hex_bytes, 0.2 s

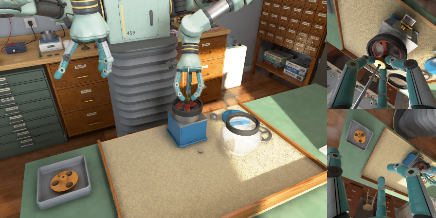R -185 257 594, 0 100 0, 92 0 39, 82, tips 0 -101 137, 20 12 146, -20 11 146. L 74 428 734, -6 88 -47, 12 47 87, 22, tips 0 17 145, 17 -14 147, -17 -5 144. Base. Camera 1393, -2 55 84, 100 3 0

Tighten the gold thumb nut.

8008008008008008006BC8008008008008008008008008008008098078047FA7F4DCE8008688278B577485A73F80D835800800800
